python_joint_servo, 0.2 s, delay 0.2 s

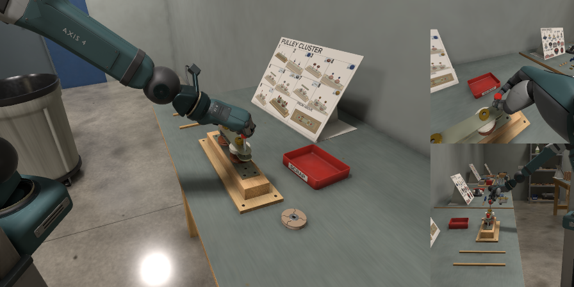R joints 70 11 120 -3 53, 285 -524 169, 59 -21 -78, -34 -94 0, 5, tips 15 33 124, 16 60 125, 7 45 62. Torso joints 580. Base. Camera -323 -593 505, 84 20 -51, 19 -98 -7
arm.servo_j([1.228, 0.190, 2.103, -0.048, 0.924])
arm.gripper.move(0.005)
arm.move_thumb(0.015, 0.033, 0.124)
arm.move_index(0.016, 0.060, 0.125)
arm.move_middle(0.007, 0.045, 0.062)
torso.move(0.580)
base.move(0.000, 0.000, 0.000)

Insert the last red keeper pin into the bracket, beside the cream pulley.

arm.servo_j([1.229, 0.202, 2.103, -0.060, 0.923])
arm.gripper.move(0.000)
arm.move_thumb(0.016, 0.046, 0.120)
arm.move_index(0.018, 0.046, 0.121)
